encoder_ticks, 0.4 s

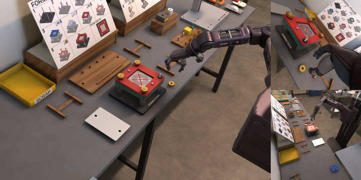R joints 107 66 -115 109 76 -44 29, 513 -239 106, 0 0 -100, 93 37 0, 38, tips 12 14 104, 20 64 106, 5 64 105, -8 34 55, -18 33 50. Torso joints 573. Base. Camera 71 887 1080, 35 -63 -69, -81 -57 11
3262,2798,738,3294,2909,1542,2380,38,12,14,104,20,64,106,5,64,105,-8,34,55,-18,33,50,573,0,0,2048

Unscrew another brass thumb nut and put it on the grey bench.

3310,2582,742,3235,2821,1394,2774,38,12,14,104,20,64,106,5,65,105,-8,34,55,-18,33,49,568,0,0,2048
